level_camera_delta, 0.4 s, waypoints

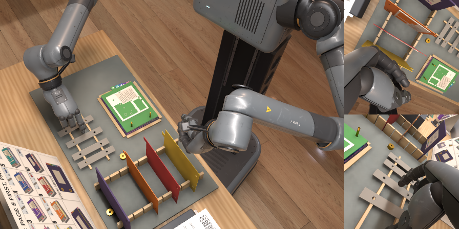R -244 1037 662, 0 100 0, 55 0 -83, 51, tips 16 1 123, 28 93 126, 6 44 75, -13 40 67. L 86 834 537, -30 36 88, 5 -92 39, 5, tips 17 -36 124, 24 -58 124, 6 -58 124, -14 -58 121. Camera 1091, 5 83 56, 100 -6 0

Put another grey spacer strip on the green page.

R501506500500504500474t501519485i499484483m500500500r500500500 L500500500t501499500i500501500m500500500r500500500
